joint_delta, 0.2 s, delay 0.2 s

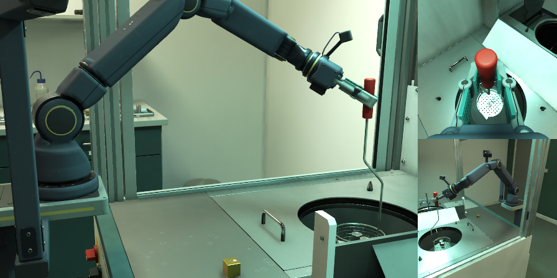R joints -7 44 9 71 -78 50 -82, 775 -18 285, 67 -56 -49, -64 -77 -1, 22. Camera 107 -867 425, 31 92 -22, 95 -32 0

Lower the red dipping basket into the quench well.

R498504498505498499507478
